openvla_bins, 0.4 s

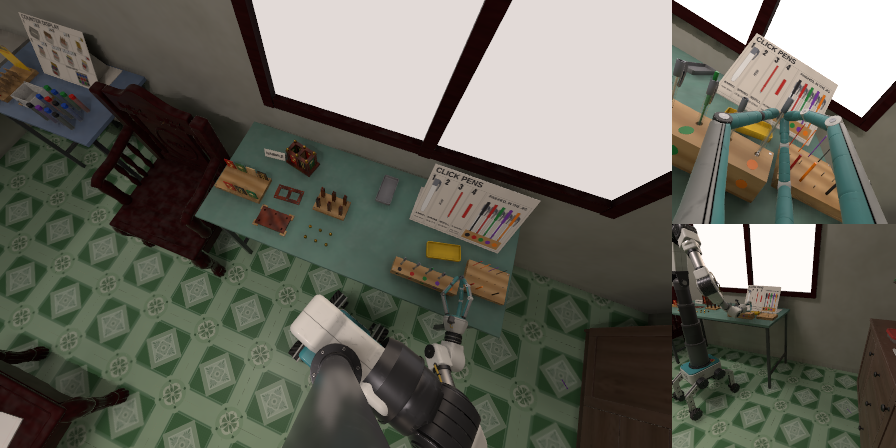R 490 220 1134, 28 -89 35, 96 26 -11, 5, tips 0 -15 199, 4 3 199, -4 3 199. Base. Head 39 69. Camera 2038, 0 -36 -93

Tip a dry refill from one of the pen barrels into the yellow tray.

128 126 124 128 128 128 0 128 128 129 128 128 128 128 128 128 128 128 128 128 128
